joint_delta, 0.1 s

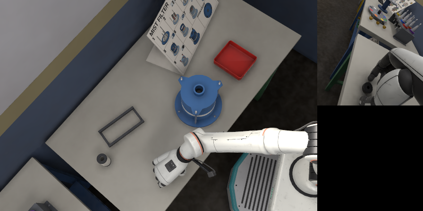R joints -6 15 116 44 35 -95, 594 166 882, 1 -1 -100, 64 77 0, 26, tips 21 34 177, 22 101 178, 9 62 105, -14 57 94, -30 56 84. Torso joints 461. Camera 474 298 2308, 18 -27 -95, -95 -29 -9

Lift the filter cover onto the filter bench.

R500496498491504508499t500500500i500499500m500501500r500500500l500500500
